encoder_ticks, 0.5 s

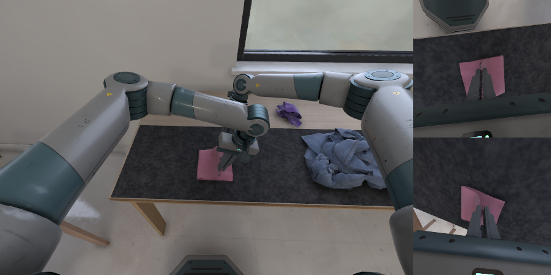R joints 87 25 -104 83 -65 71 49, 592 -65 76, -32 29 -90, -2 -96 -29, 8. L joints 84 -2 -102 96 85 -96 97, 482 -59 72, 1 30 -95, 3 95 30, 4. Torso joints 723. Base. Head 0 49. Camera 135 -2 645, 66 0 -76, 0 -100 0
3034,2337,860,2990,1310,2858,2600,8,3006,2031,890,3142,3014,952,3155,4,723,0,0,2048,2048,2603

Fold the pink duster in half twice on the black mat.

2985,2373,862,2981,1297,2823,2541,5,2966,1971,855,3057,2986,954,3140,5,723,0,0,2048,2047,2603
